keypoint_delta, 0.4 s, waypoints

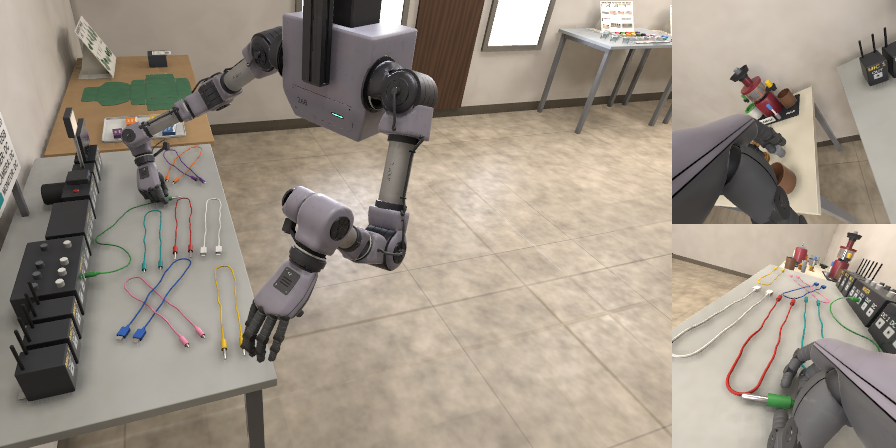R -537 893 1377, 33 94 11, 15 6 -99, 14, tips 15 26 108, 23 66 109, 5 43 74, -11 40 66, -27 37 59. L -69 635 575, 0 100 0, 67 0 74, 96, tips 15 12 123, 26 -106 124, 5 -106 125, -16 -106 122, -40 -102 103. Base. Camera 897, 4 57 82, 100 -6 0

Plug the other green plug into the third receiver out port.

R502509501501500499501500499t500500500i501501500m500500500r500500500l499500499 L500500500t500500500i500500500m500500500l500500500 B500500500
